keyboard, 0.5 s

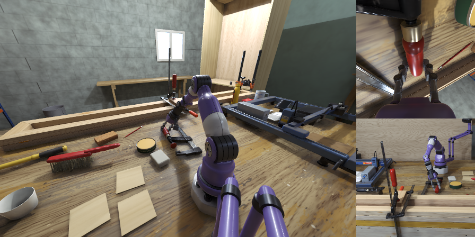R -81 411 693, -48 86 18, -85 -40 -34, 33. Camera 438, 0 43 90, 100 0 0

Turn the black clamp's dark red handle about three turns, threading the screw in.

> a4 s4 i12 l31 x10
